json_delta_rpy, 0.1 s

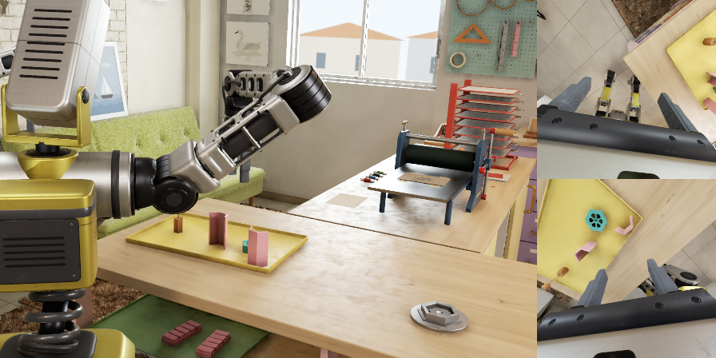R 277 -379 236, 0 0 -100, -97 -24 0, 66. L 402 35 296, 0 0 -100, 0 -100 0, 110. Base. Camera -1055 -187 569, 95 -19 -25, -19 -98 4

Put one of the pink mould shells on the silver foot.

{"right": {"position": {"x": -1.3, "y": -5.7, "z": -5.1}, "rotation": {"roll": 0.0, "pitch": 0.0, "yaw": -4.1}, "grip": 0.56}}
